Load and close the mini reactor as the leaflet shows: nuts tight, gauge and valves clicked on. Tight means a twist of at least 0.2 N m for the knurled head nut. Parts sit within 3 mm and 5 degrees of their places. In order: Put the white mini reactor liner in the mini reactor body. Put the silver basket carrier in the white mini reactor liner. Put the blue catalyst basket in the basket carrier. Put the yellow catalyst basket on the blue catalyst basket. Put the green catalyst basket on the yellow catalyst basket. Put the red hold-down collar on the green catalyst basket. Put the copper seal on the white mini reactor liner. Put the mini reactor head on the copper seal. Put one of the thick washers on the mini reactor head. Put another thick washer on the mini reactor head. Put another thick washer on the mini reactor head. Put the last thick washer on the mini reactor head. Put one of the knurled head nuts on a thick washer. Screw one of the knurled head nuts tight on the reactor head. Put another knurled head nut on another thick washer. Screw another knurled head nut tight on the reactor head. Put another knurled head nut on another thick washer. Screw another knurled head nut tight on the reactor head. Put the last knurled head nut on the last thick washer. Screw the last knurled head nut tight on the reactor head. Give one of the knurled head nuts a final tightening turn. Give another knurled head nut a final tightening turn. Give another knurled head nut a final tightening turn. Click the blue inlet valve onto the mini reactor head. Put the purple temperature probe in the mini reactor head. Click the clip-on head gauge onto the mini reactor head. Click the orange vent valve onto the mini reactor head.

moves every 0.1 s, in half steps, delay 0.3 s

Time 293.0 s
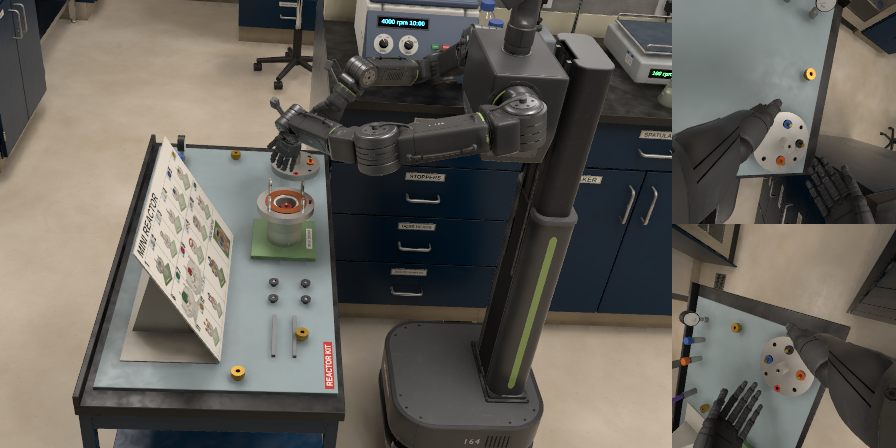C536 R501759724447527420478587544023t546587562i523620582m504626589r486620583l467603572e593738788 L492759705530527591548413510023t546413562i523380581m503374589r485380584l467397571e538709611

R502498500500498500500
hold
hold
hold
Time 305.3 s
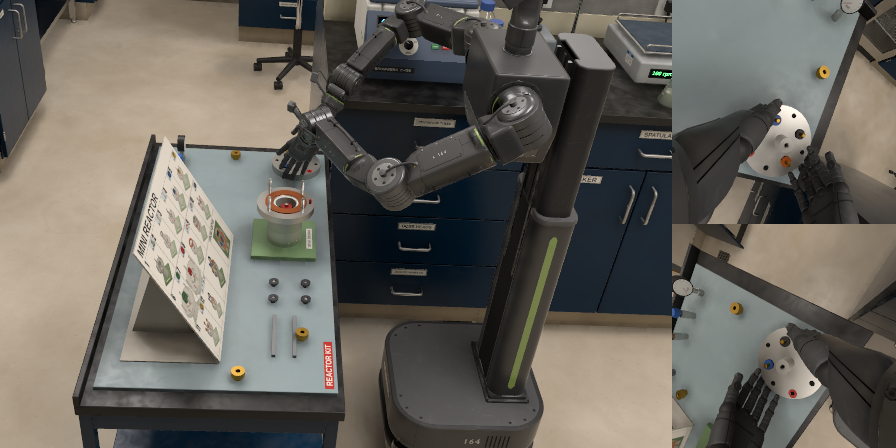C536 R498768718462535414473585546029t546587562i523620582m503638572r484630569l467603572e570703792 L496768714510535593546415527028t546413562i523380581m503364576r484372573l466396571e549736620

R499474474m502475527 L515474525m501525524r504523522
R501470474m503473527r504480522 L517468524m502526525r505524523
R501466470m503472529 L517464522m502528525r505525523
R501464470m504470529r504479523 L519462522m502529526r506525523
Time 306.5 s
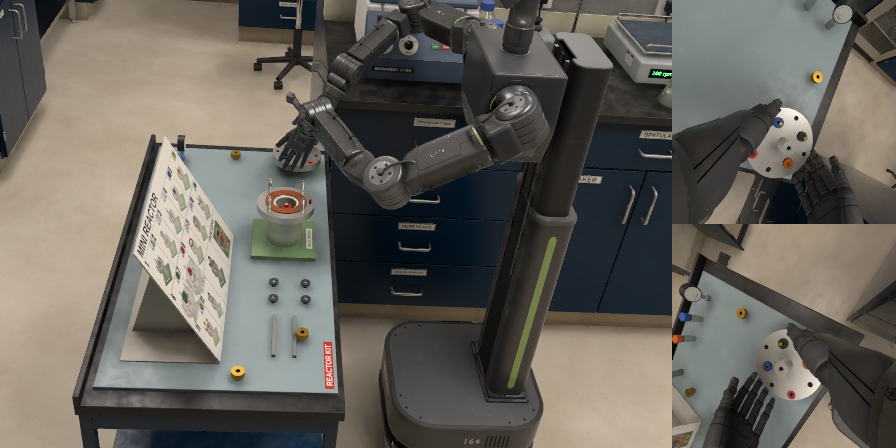C536 R498761720462535414474585546028t546587562i523620582m504635578r484627575l467603572e573700795 L496761713510534593546415526026t546413562i523380581m504368582r484376579l466396570e548734617

Rm502470524r505474521 Lm500528521
Rm502470523r505473521 L514486521
hold
Lm500527520
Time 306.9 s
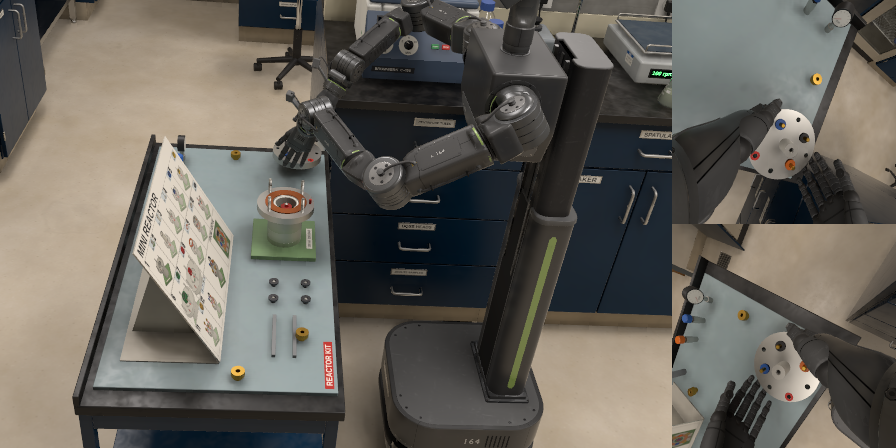C536 R498759721462534414474585545026t546587562i523620582m504631583r485623580l467603572e575700795 L496759712511534593545415526025t546413562i523380581m505371585r485378582l466396570e547733616

Rm501471521
R501486472r504475518 L515486523
R505472471487490505500 L521472522514500498500m499527520
R509456473487486505500 L524456521514496498500
R511442473487482505500m501472520 L528440521516494498500
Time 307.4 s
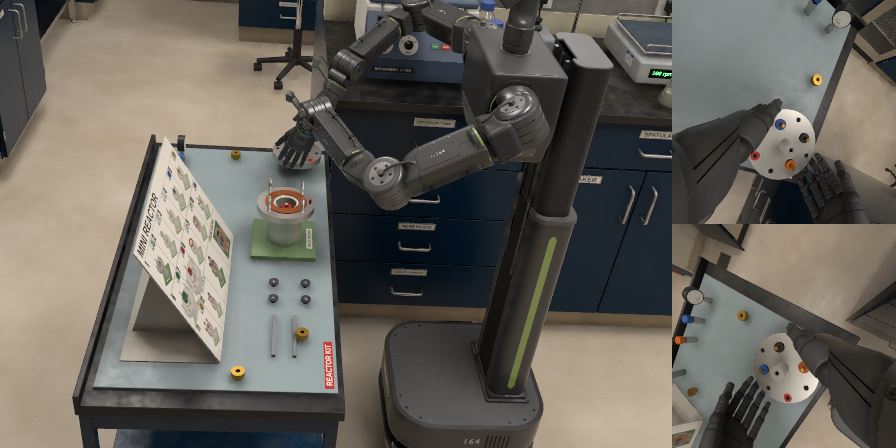C536 R498759721462534414474585546025t546587562i523620582m505629585r485622582l467603572e575700795 L496759711511534593545415526025t546413562i523380581m505371585r485379582l466396570e547733616

R513436472487482505500 L531434523516492498500
R511432473487480505500m500473520r505477517 L531430523516490500500m499526520r506525519
R511432473487480505500 L531430523514490500500e492488503
R511432473487480505500 L531430523514490500500e488478499
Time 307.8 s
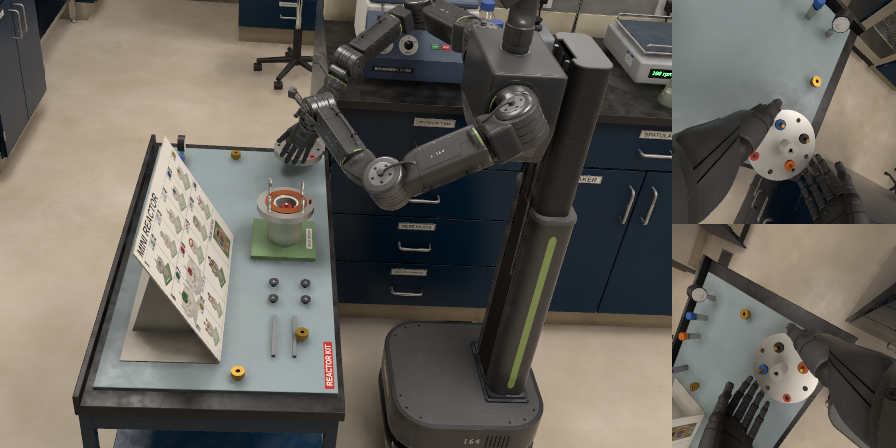C536 R499755722465534413473585545025t546587562i523620582m504628586r485621583l467603572e576698796 L497755711507534594545415528025t546413562i523380581m504371585r485379582l466396570e547733615

R513432472487480505500r505478516 L529430523514490498500e484468498
R515432472487478505500 L528430521516490498500r506525518e484470500
R515432472487478505500 L528430521516490498500e487474505
R517434472486478504500 L529432523516490500500e487472505
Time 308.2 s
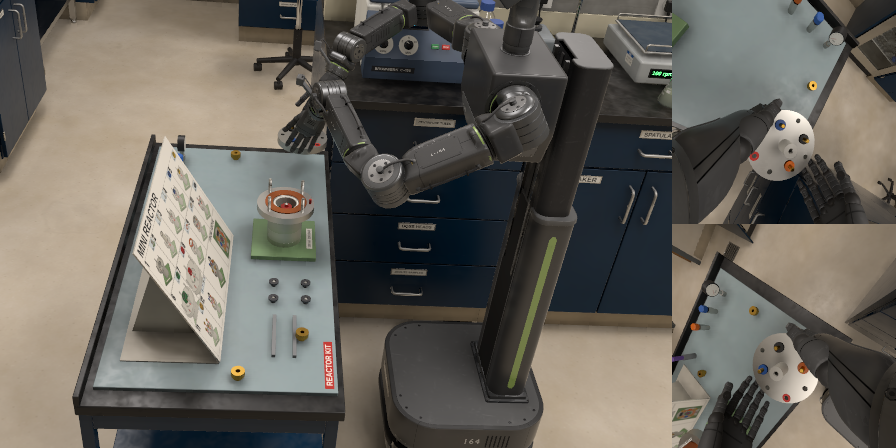C536 R501746722472534410469585542025t546587562i523620582m504629586r485621583l467603572e579696797 L499746711500534594543415531025t546413562i523380581m504371585r485378582l466396570e546730613

R517434472486480504500r506478516 L529432523514490500500e484462504
R519434472486480504500m501472520 L531432523514490502500e482454502
R521436472486480504500r506479516 L533434523514492502500e484452500
R525442471486480504500m501472520 L534440520514492500500e488460501
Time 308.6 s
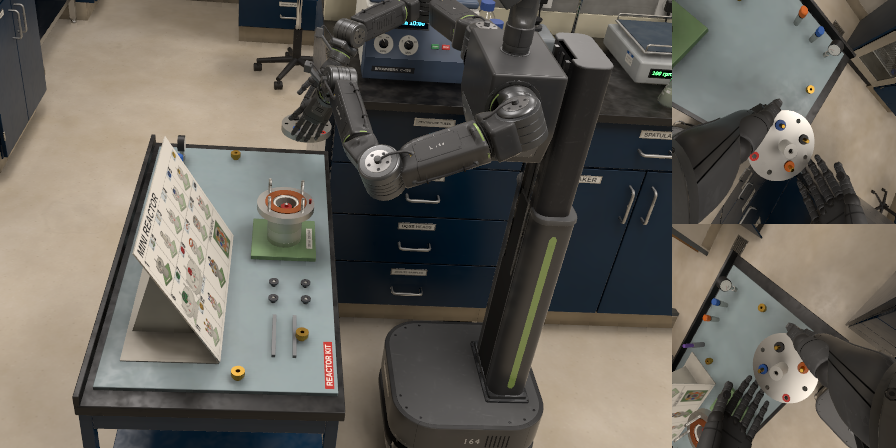C536 R503737722479534408466585540025t546587562i523620582m504629585r484621583l467603572e581694798 L502737711492534594540415535025t546413562i523380581m504371586r485378582l466396570e543724612

R527450471484482504500 L534448520516494500500e490466503
R523464471484484502500 L528462519516496500500e494480503
L520474520
R511486471486492502500 Lm498526519
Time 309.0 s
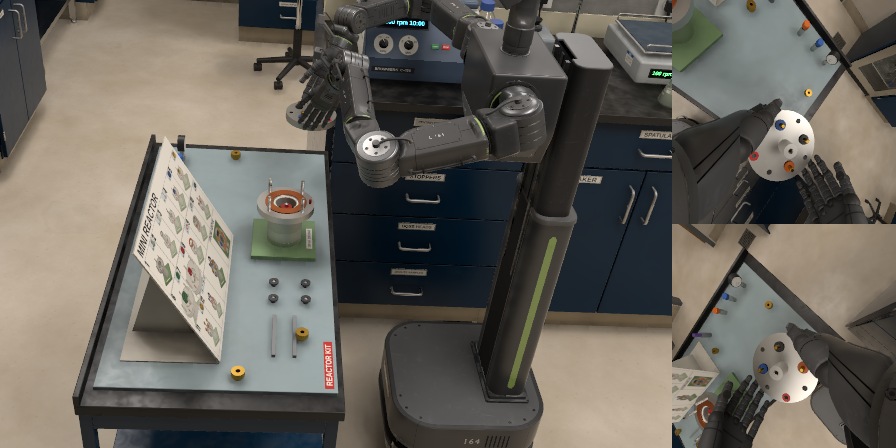C536 R505728722486534407463585537025t546587562i523620582m504629585r485621582l467603572e582693799 L505729711484535593537415538025t546413562i523380581m504371585r485378582l466396570e540715611

hold
Rr506479516
hold
B500500503
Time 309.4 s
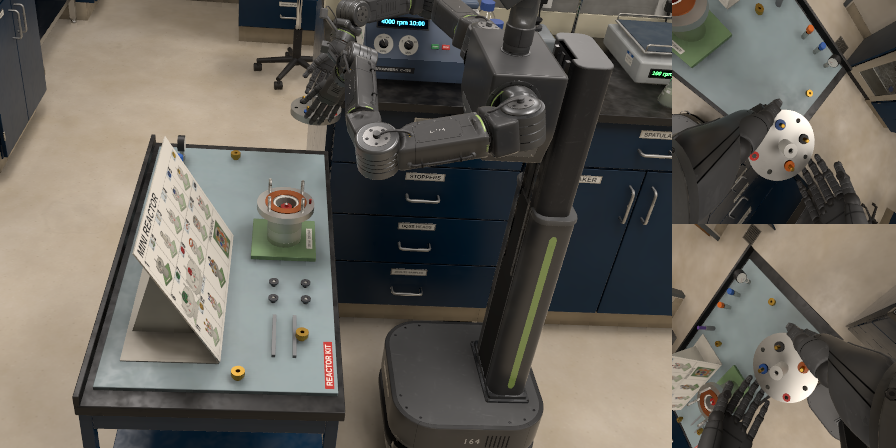C536 R508725722490534406461585535025t546587562i523620582m504629585r485621582l467603572e583692799 L507725711481534592535415539025t546413562i523380581m504371585r485378582l466396570e539711610

Rr506479517 B500500512
Rm500472521 B500500526
Rr506479517 B500500540
B500500552
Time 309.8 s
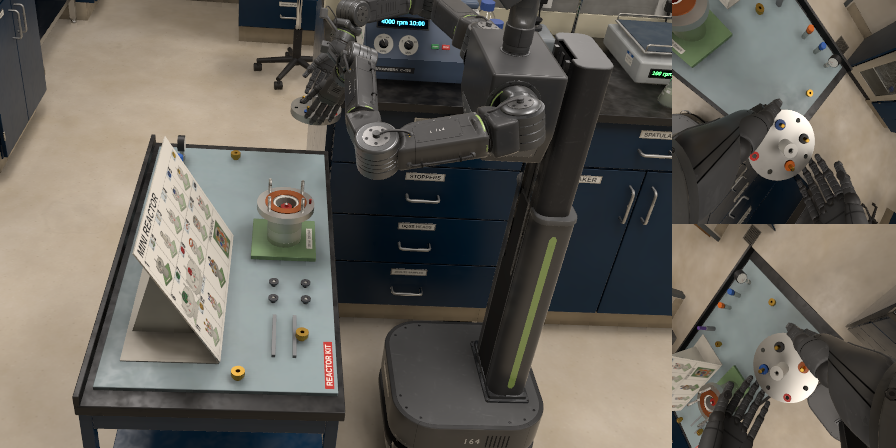C536 R507725721490534406461585535025t546587562i523620582m504629585r485622582l467603572e583692799 L507725711481534592535415539025t546413562i523380581m504371585r485378582l466396570e539710610

B500500562
Rr506478518 Lr507524518 B500501569
B499501574
Rr506477518 Lm499526520 B499500577
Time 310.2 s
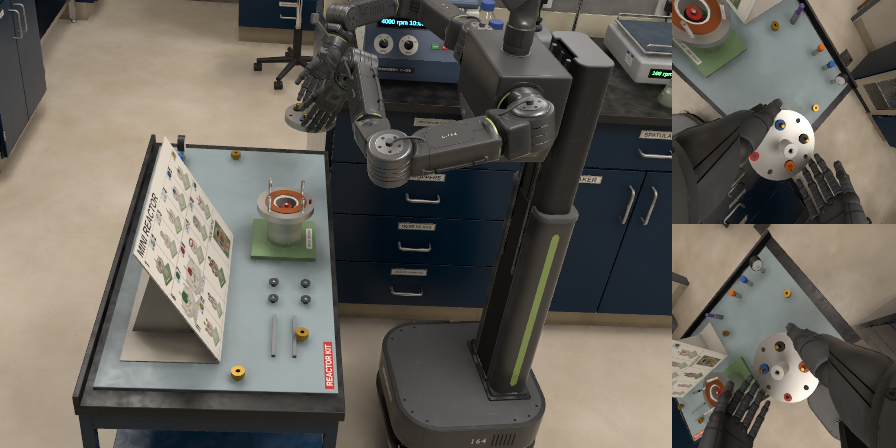C536 R503725708500534406458585531026t546587562i523620582m504630584r485623581l467603572e570692793 L504725698471534590531415542025t546413562i523380581m503371585r485379582l466396570e546710601

Rm499471522 B499500577
B500500573
Lm499527520 B500500566
Rr506477518 B500500558
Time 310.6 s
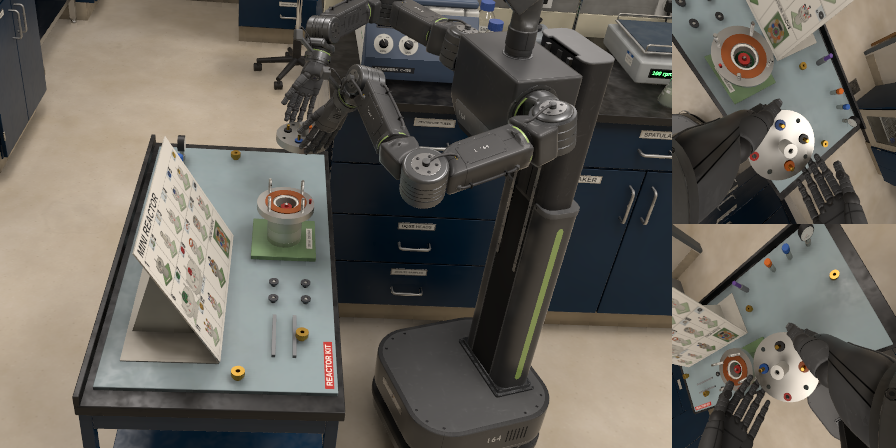C536 R499725680520534408452585521026t546587562i523620582m504630584r485623581l467603572e546692778 L502725671453534581521415548025t546413562i523380581m503371585r485378582l466396570e564711585

Lr507524518 B500501548
Rr506476518 B500501536
B500500523
Lm499528520
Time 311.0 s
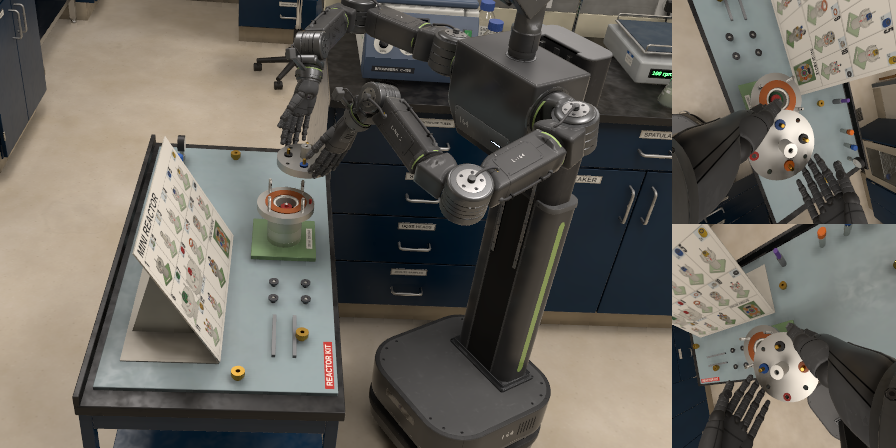C536 R500725655538534414449585511026t546587562i523620582m504630584r485622581l467603572e527692760 L505725646438534570512415551025t546413562i523380581m504371585r485378582l466396570e583710574

hold
hold
hold
hold
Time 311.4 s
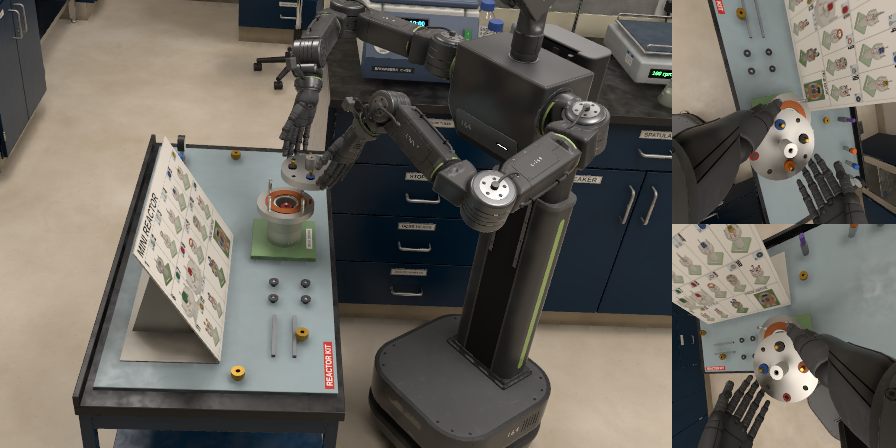C536 R503725645545534417448585507025t546587562i523620582m504630585r485622582l467603572e521692752 L508725636433534565507415552025t546413562i523380581m504371585r485378582l466396570e591710571

hold
Rr506476518
hold
hold
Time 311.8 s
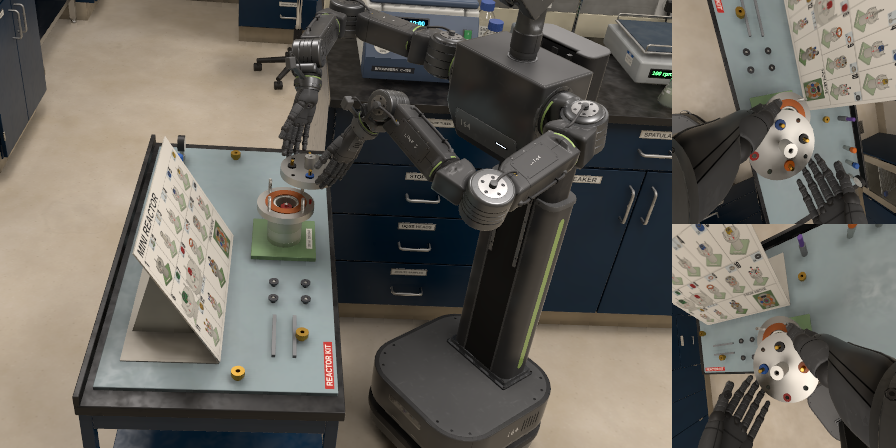C536 R502725646544534417448585507025t546587562i523620582m504630585r485622582l467603572e521692752 L508725637433534566507415552025t546413562i523380581m504371585r485378582l466396570e591710571

hold
hold
R512492473m500471521 L484490512m498527520
R501494464 L473492504
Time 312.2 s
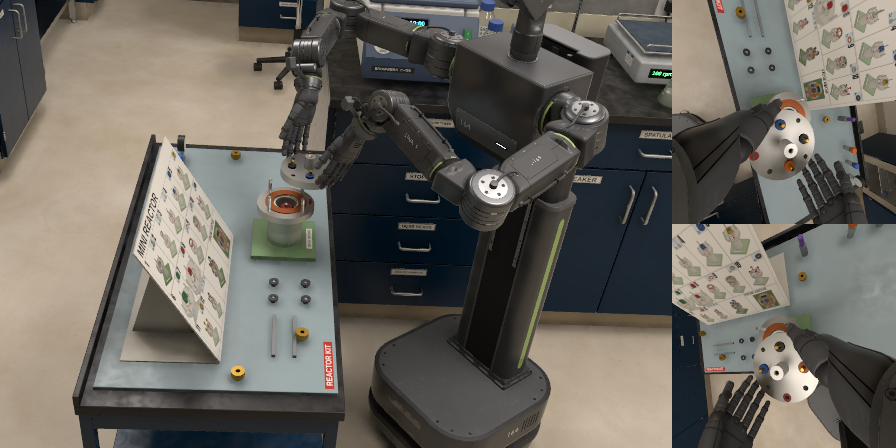C536 R502725646544534417448585507025t546587562i523620582m504630585r485622582l467603572e521692752 L508725637433534566507415552025t546413562i523380581m504371585r485378582l466396570e591710571

R491494457r507476518 L462492498
R487496452 L458494494
R487496452 L458494494
R487496452 L458492494
R489496453 L460492495
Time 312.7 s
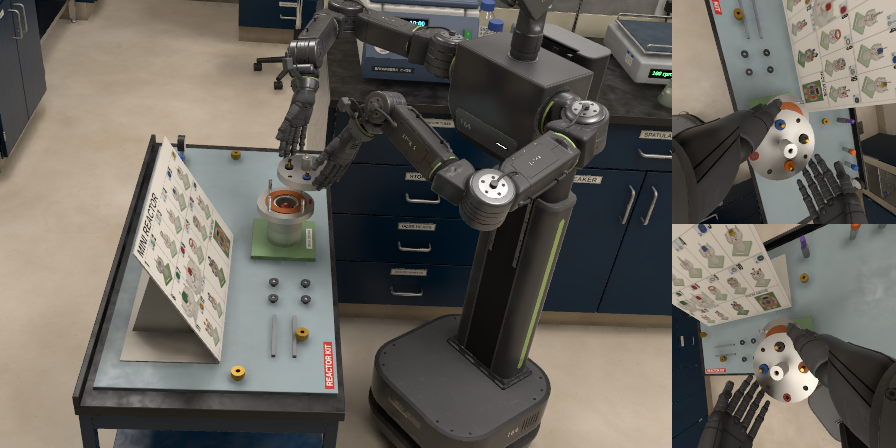C536 R500725644544534417448585507025t546587562i523620582m504630585r485622582l467603572e520692750 L506725635433534566507415552025t546413562i523380581m504371585r485378582l466396570e590710571

R491496457 L462494498
R497500460 L469500504
R503504465 L476502507r507523517
L484500514
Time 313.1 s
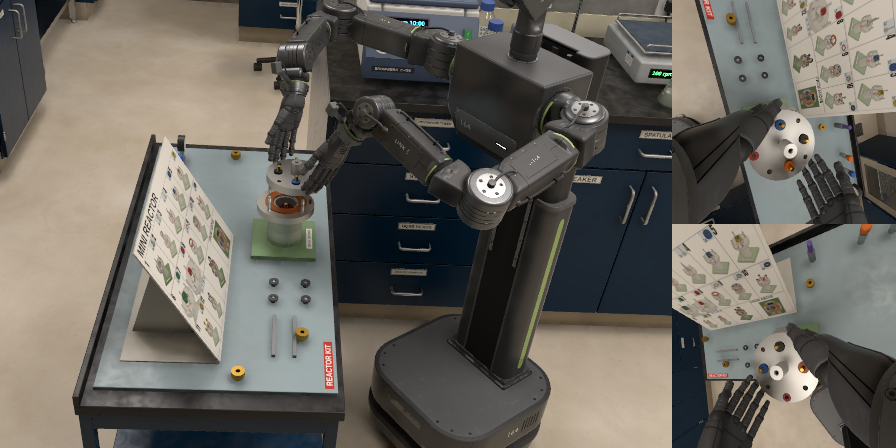C536 R494726639544534417448585507025t546587562i523620582m504630585r485622582l467603572e517692745 L500726631433534566507415552025t546413562i523380581m504371585r485378582l466396570e590710572

hold
Lm498526520
hold
hold
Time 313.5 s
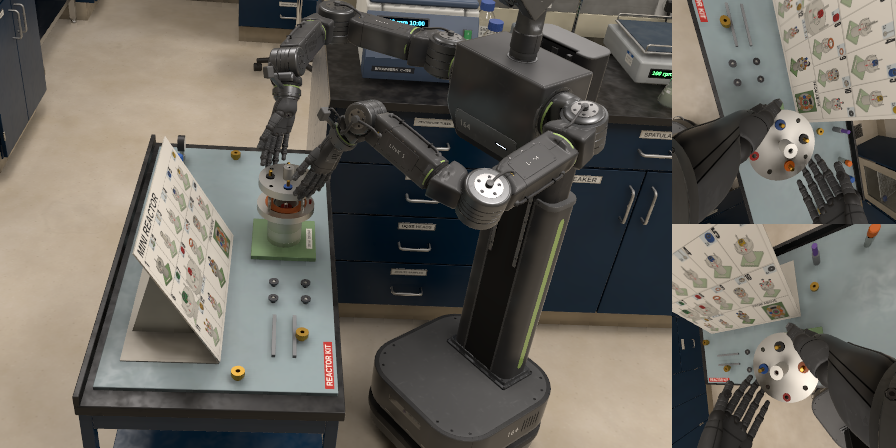C536 R491727636544534417448585507025t546587562i523620582m504630585r485622582l467603572e515692742 L496728628433534566507415552025t546413562i523380581m504371585r485378582l466396570e589711573

R522496480488494493500 L495492522r507524518
R522500480 L496496525510504510500
R523502483 L496498525
R523502483 L496500525m498527521
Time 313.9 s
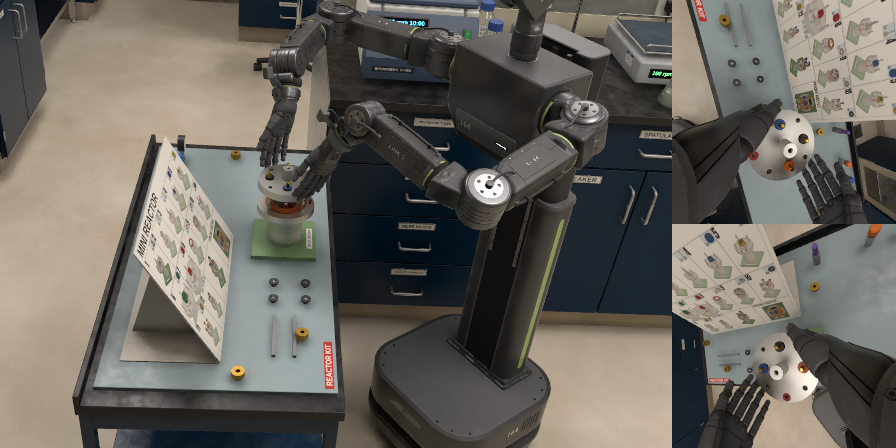C536 R490728636544534417448585507025t546587562i523620582m504629585r485622582l467603572e515692741 L496728628433534566507415552025t546413562i523380581m504370585r485378581l466396570e589711573

R524502481 L495500522
R524502481488494493500 L495500522r507525519
Lm498528521
R522496480
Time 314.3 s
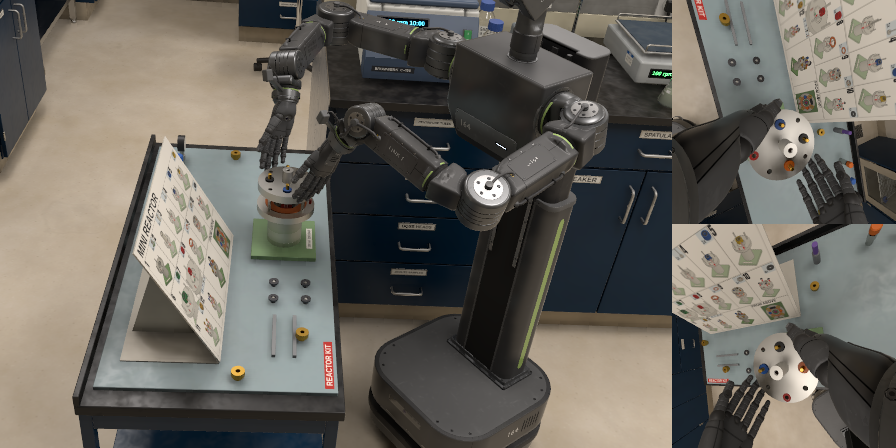C536 R490729637544534417448585507025t546587562i523620582m504629585r485622582l467603572e515693742 L496730628433534565507415552025t546413562i523380581m504370585r485378581l466396570e589712573

hold
L495490522
hold
Lm498529521r507526519
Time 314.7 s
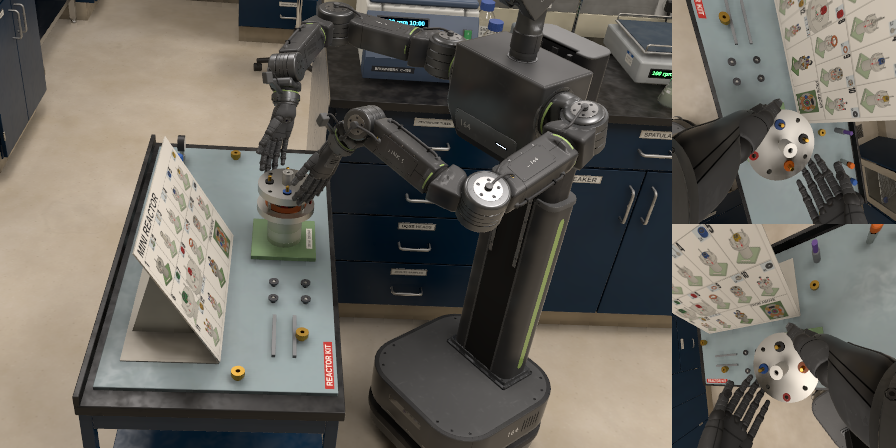C536 R490730637545534417448585507025t546587562i523620582m504629585r485622582l467603572e515693742 L496731628433534565507415552025t546413562i523380581m504370585r485378581l466396570e589713573

R525496479 L495494522
R524506481 L495504522e499512506
R524516481 L495514522r507525519
R522522480 L495518522
R522522480 L495518522
R523520478 L495516522m498528520
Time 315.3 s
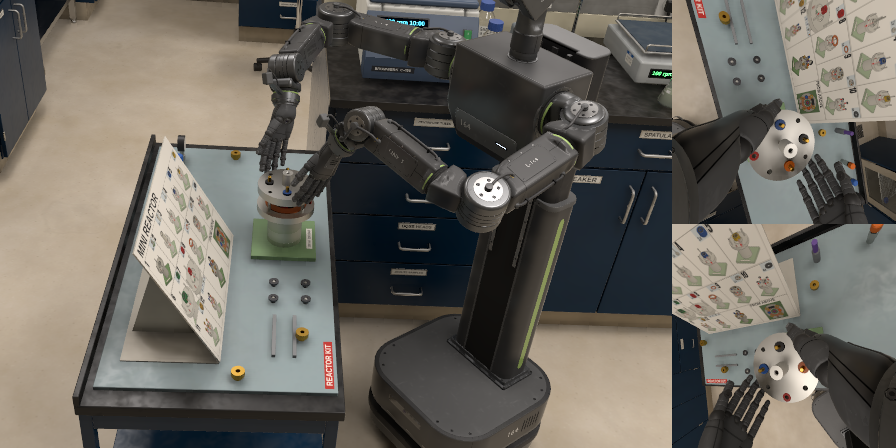C536 R490731637545534417448585507025t546587562i523620582m504629585r485622582l467603572e515693741 L496732628433534565507415552025t546413562i523380581m504371585r485378581l466396570e590713573

R525516479 L495512522
R525512479 L495510522
R524506481488494493500 L496506525
hold
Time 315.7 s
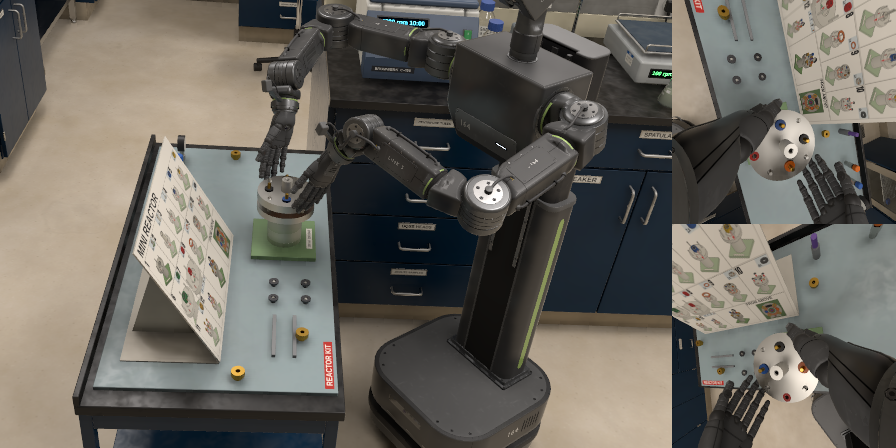C536 R490736637545534417448585507025t546587562i523620582m504629585r485622582l467603572e515695741 L496736628433534565507415552025t546413562i523380581m504371585r485378582l466396570e590715573

Rr507477517
Rm498472521r506477517 L492494523
R521496477 Lr506524517
Lr505523517
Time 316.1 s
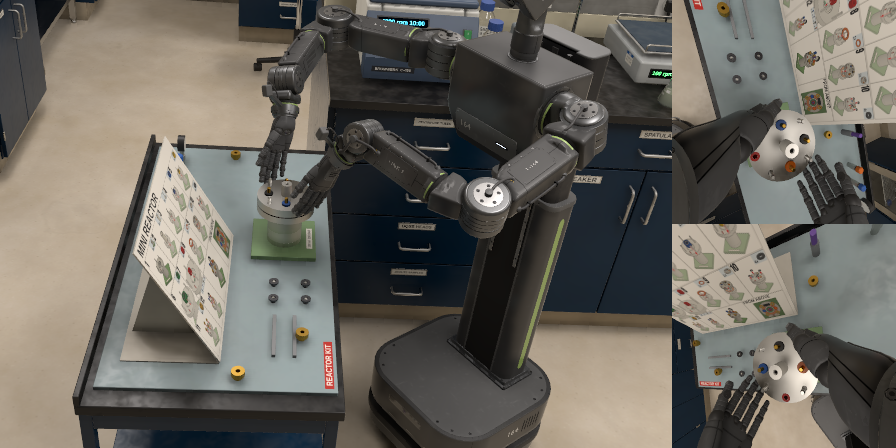C536 R490738637545534417448585507025t546587562i523620582m505629585r486621582l467603572e514696741 L496739628433535565507415553025t546413562i523380581m505372586r486379583l466396570e591716573

R523496478r505478517 Lm496526519
R522496480 L493492521
R515494490 L500492513r505522516
R505492498m497472520 L507490504
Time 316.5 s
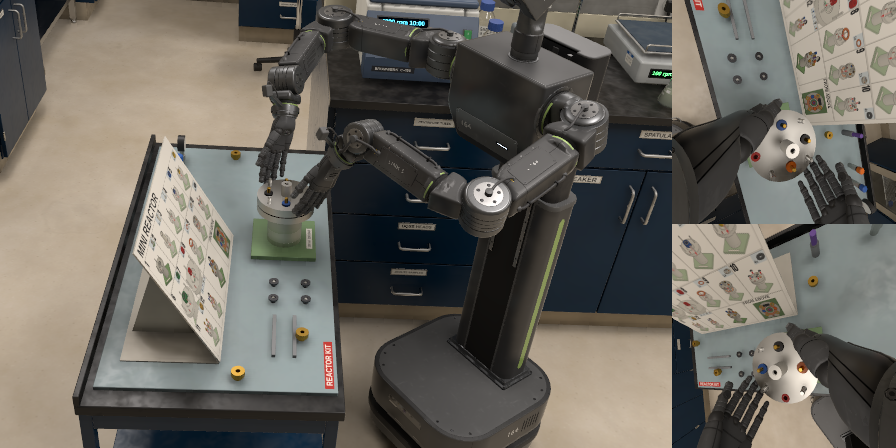C536 R490739637544534417447585507025t546587562i523620582m505629585r486621582l467603572e514696741 L496739628433535565507415553024t546413562i523380581m505372586r487379583l466396570e591716573

R499492506m497473519r504479515 L513488493m495525518r504521516
R495488513r505480514 L516484486r504520514
R494474515m498476515r505482512 L519474485m496523515r504519513
R496462516 L520462488
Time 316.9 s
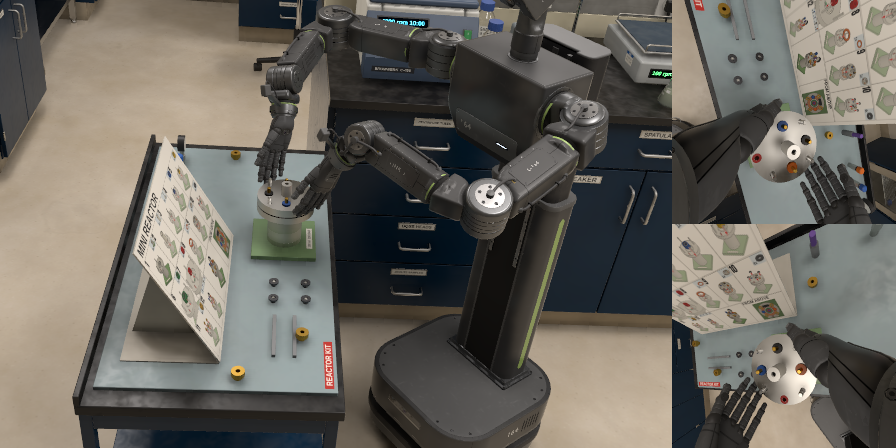C536 R489739638545533417448585506023t546587562i523620582m504625589r486618586l467603572e515696741 L497739627433534566508415552023t546413562i523380581m504374589r486382586l466396570e591717573

R497448514m500482510r502490506e502488505 L517450489m499516510r502511507
R495446513m501496503r498509494e502486505 L515446490m500509505r498491494
R493458510m502518489r496517489 L508458489m501484490r497484489
Rm502522486r496515489 Lm502481487r497485489
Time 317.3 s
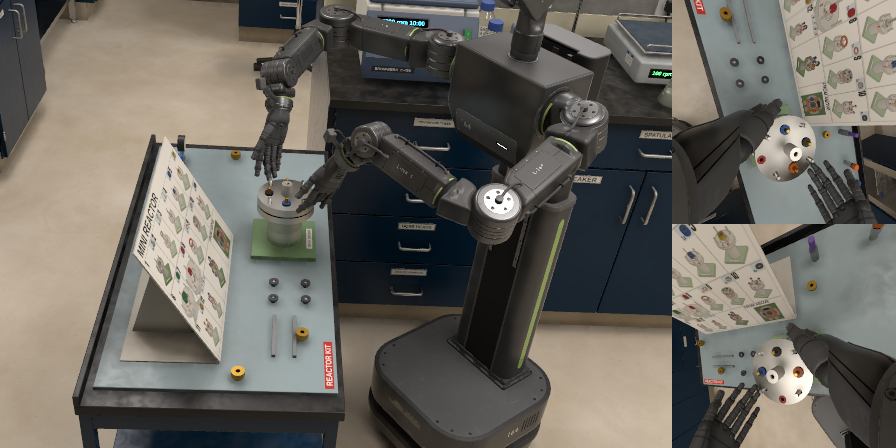C536 R488735640547530417449586503013t546587562i523620582m502606603r490600599l467603572e516696743 L500735624433530567511414549014t546413562i523380581m500392602r490400599l466396570e595717569

Rm501515488r497508493 Lm503485489r498492493
Rm500507493r499505495 Lm502492493r498492492
Rm500505495r499505495 Lm501493493
Rm500504495 L504498500
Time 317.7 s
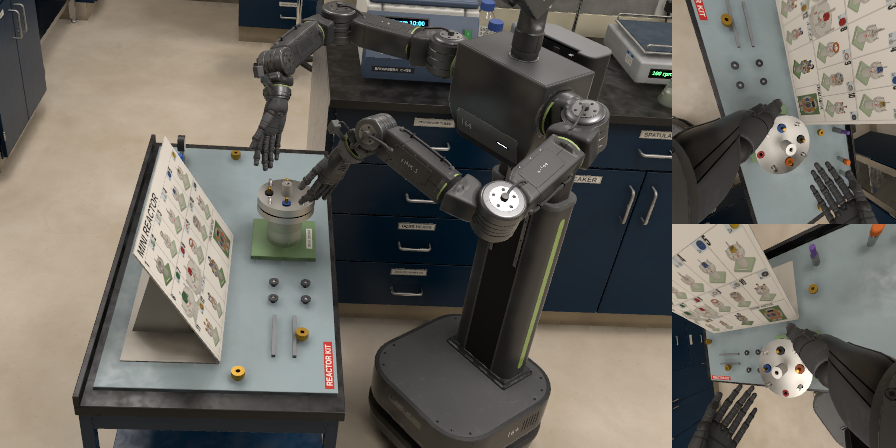C536 R486729642548528417450587501022t546587562i523620582m504622593r486616588l467603572e516694744 L501729623433528568512413548020t547413562i523380581m502380594r487385588l466396570e596714568

L504486500
L504464500
Rm500499500 L503444499e490466497
R504498500m500499500 L503434499
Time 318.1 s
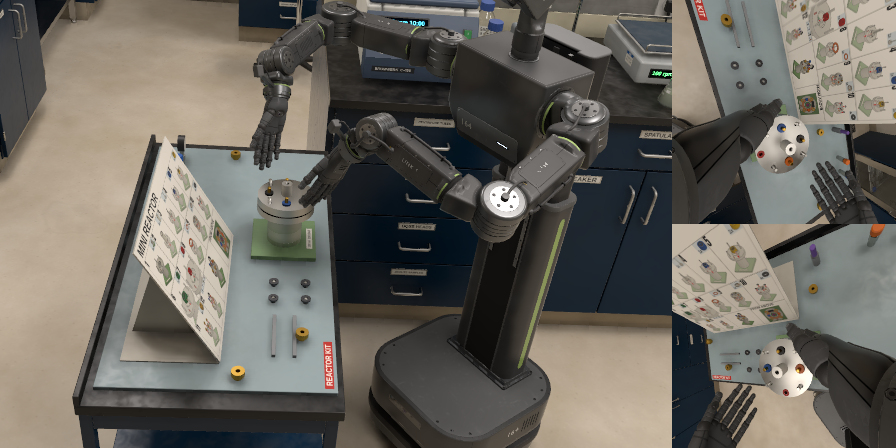C536 R486729642548528417450587501024t546587562i523620582m504628587r485622582l467603572e516694744 L501729623433528568512413548024t546413562i523380581m503372587r485378582l466396570e596714568

Rm500503496 L503442499
L504460500
hold
hold
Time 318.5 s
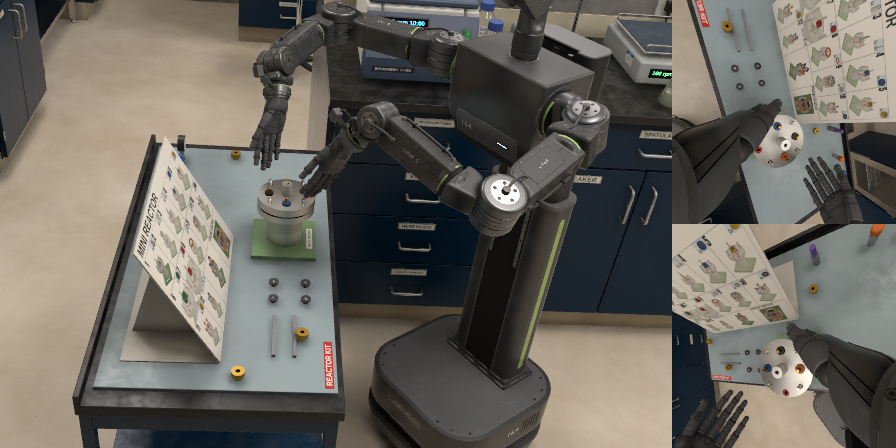C536 R486729642548528417450587501022t546587562i523620582m504624591r485622582l467603572e516694744 L501721623433528568512413548025t546413562i523380581m503372586r485378582l466396570e595710567

L503498499
hold
Rm500499500 B500500499
Rm500503496 B504502493
B510505481
Rm500504495 B518509467
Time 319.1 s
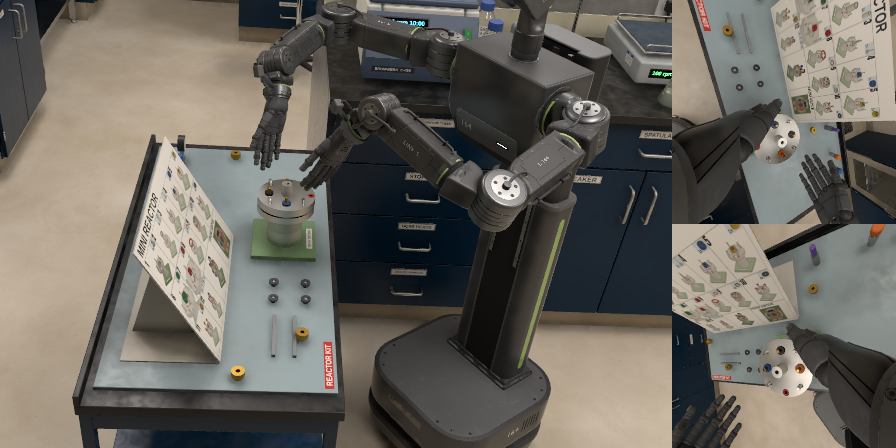C536 R486729642548528417450587501024t546587562i523620582m504626589r485622582l467603572e516694744 L501718623433528568512413548025t546413562i523380581m503372586r485378582l466396570e594708567

Rm500503496 B526513454
Rm500499500 B532515443
Rm500503496 B537517434
B540518428
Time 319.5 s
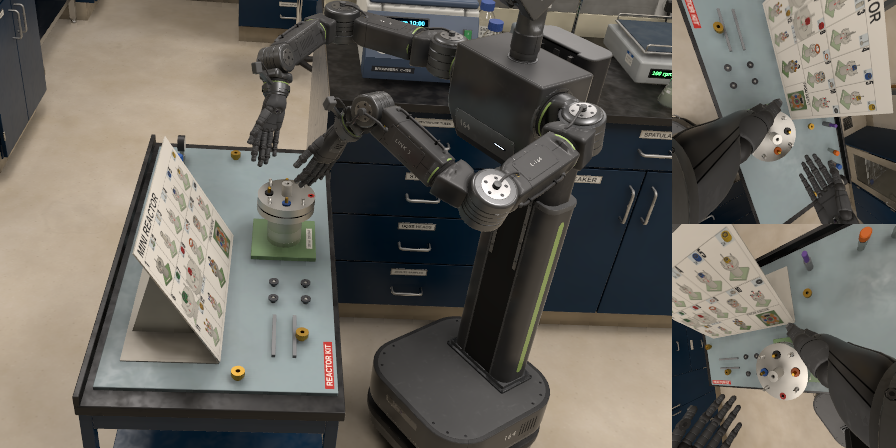C536 R483729646543528414450587503024t546587562i523620582m504626589r485622582l467603572e518694746 L497717626436528572515413547025t546413562i523380581m503372586r485378582l466396570e587708565

B543519424
Rm500503496 B543519423
Rm500499500 B542519425
Rm500502497 B539517430
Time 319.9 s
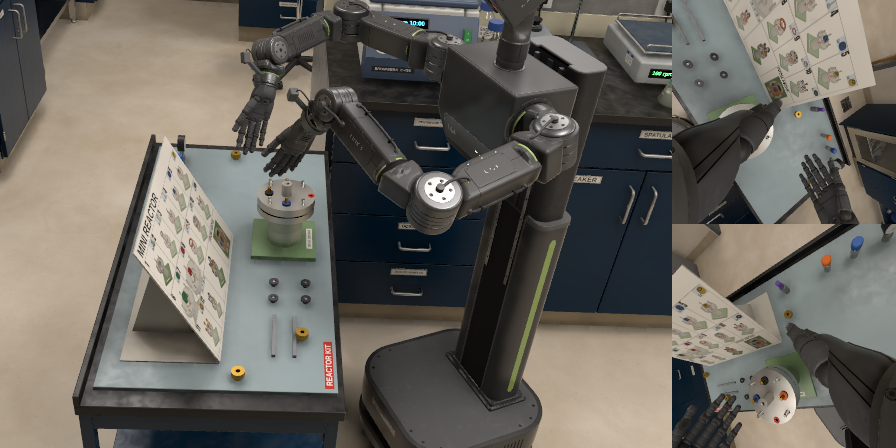C536 R472729659527528408452587512023t546587562i523620582m504626590r485622582l467603572e525694751 L481718636451528582523413544025t546413562i523380581m503372586r485378582l466396570e559708561

Rm500503496 B535516437
B529514447
B523511458
Rm500503496 B516507471
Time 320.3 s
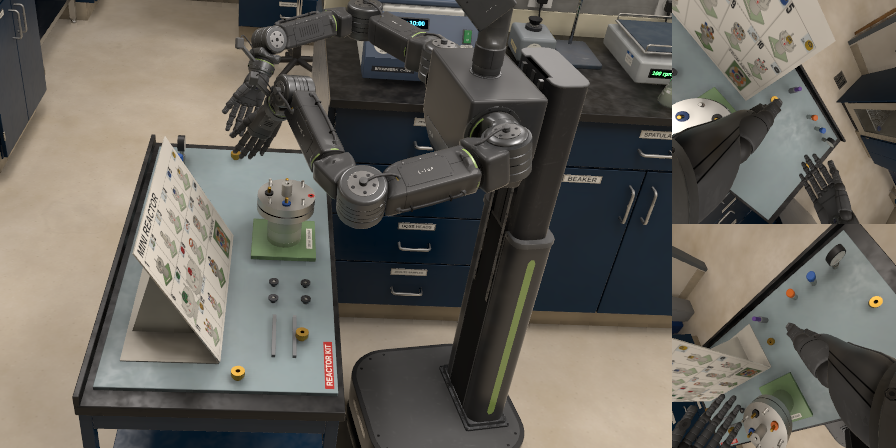C536 R462729677506528404456587523023t546587562i523620582m504625591r485622582l467603572e534694755 L466718653470528591532413537025t546413562i523380581m503372586r485378582l466396570e525708562

B508504485
hold
hold
hold
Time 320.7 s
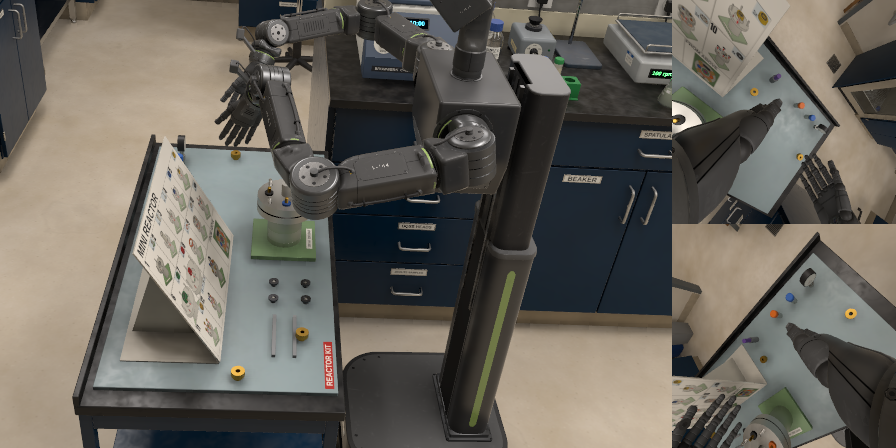C536 R458729688493528404459587528023t546587562i523620582m504626589r485622582l467603572e541694757 L459718664482528594536413533025t546413562i523380581m503372586r485378582l466396570e506708567

hold
hold
hold
hold
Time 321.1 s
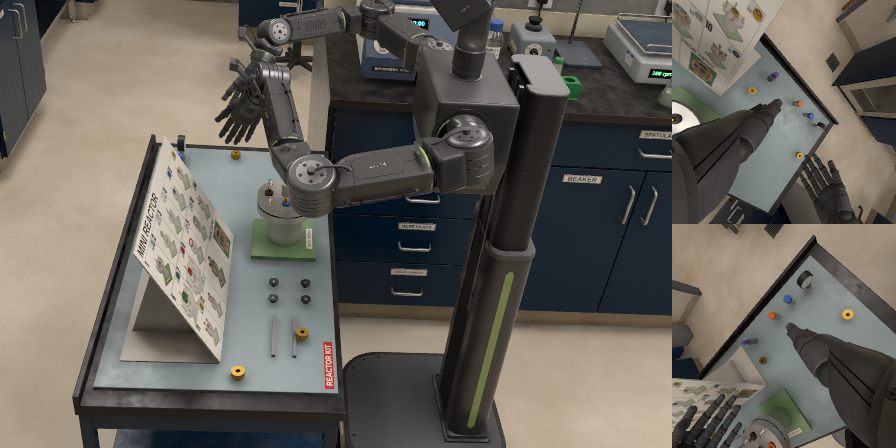C536 R459729689493528404459587528023t546587562i523620582m504626589r485622582l467603572e541694757 L460717665482528594537413533025t546413562i523380581m503372586r485378582l466396570e505708567

hold
Rm500499500 Lt501500500l500499499
Rm500503496 Lt510507504i499503504m501502502r500502502
Lt519529518i499511512m501511509r501522516l501508508
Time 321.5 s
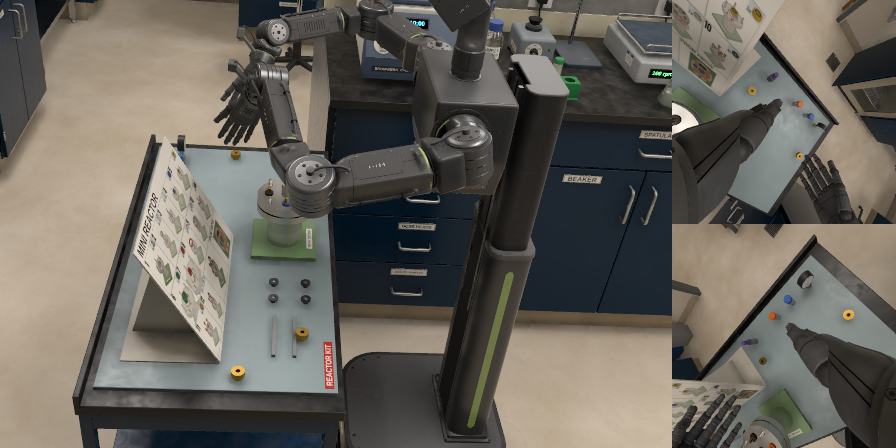C536 R458729689493528404459587528024t546587562i523620582m504626589r485622582l467603572e541694757 L459718665483528594537413533025t546413562i523380581m503372586r485378582l466396570e505708567

Lt510554533i498524519m501521514r504565514l506540518
Rm500503496 Lt481572537i498524517m501528515r506582482l514566500
Lt452567525i499515509m501522509r505559458l514558473
Rm500499500 Lt458545509m501514505r502522462l504531465
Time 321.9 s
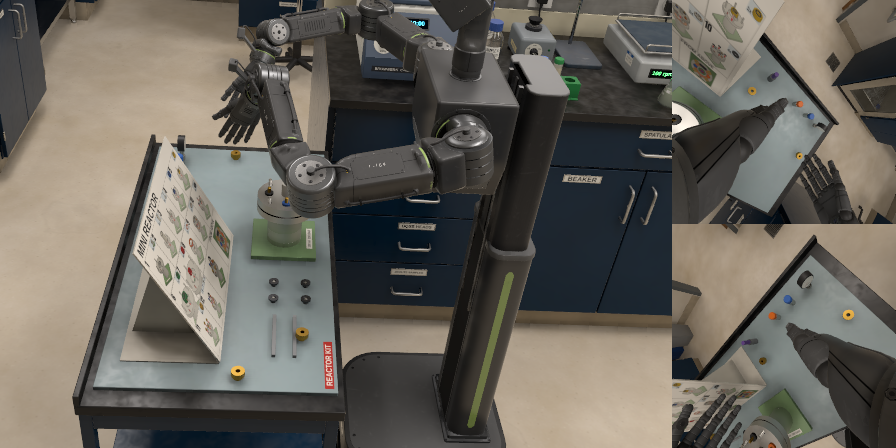C536 R458729689493528404459587528023t546587562i523620582m504626590r485622582l467603572e541694757 L459718665483528594537413533030t557422568i522383586m504375590r485384588l466397572e505708567

Rm500503497 Lt476523499i500506502m500509501r501503483l505507480
Lt492511497i499505502l503500495
Lt493505498i499505502m500503500r500500498l502499496
Rm500500499
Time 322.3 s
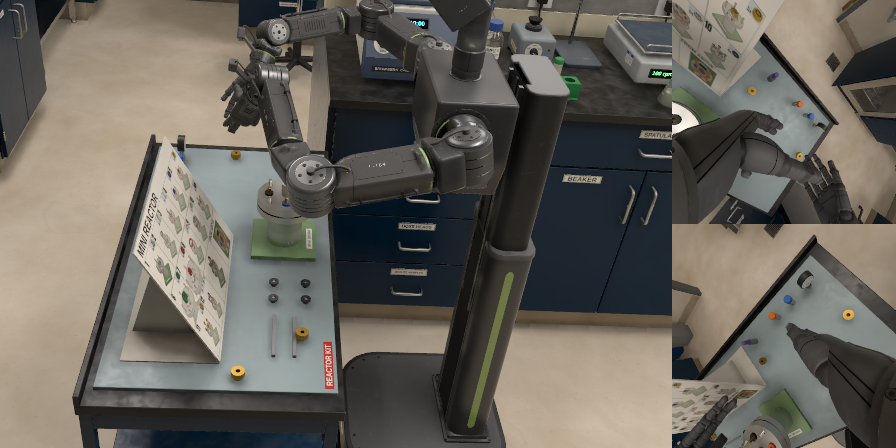C536 R458729689493528404459587528023t546587562i523620582m504625590r485622582l467603572e541694757 L459718665483528594537413533081t525500606i520406602m505404605r491466561l479468559e505708567

Rm500500499 Li500501501
Rm500500499
Rm500503496 Li500499500
Rm500503496
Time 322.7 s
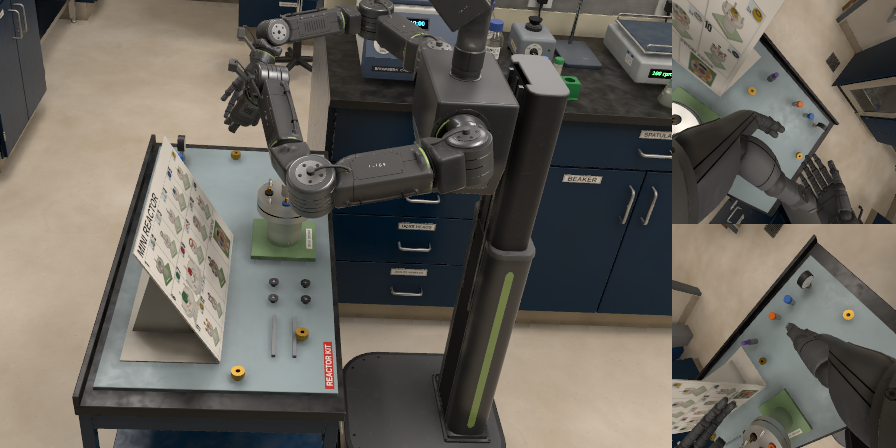C536 R458729689493528404459587528024t546587562i523620582m504628587r485622582l467603572e541694757 L459718665483528594537413533081t514510603i520412604m505410605r492466556l482467551e505708567

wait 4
R509498507510490503500 L514504478492512501500t500495501i500501500m500502500
R518496518521480506500 L524508459484524504500t500487501i500507501m500508500e506482463
R525496525529472509500 L532512442478536504500t500483501i500512501m500513500e509468449
R527496529533470510500 L537514436475542507500t500485500i500513500m500513500e512456440
R527498529535468510500 L539516431475544507500t500486500i500511500m500512500e514446440
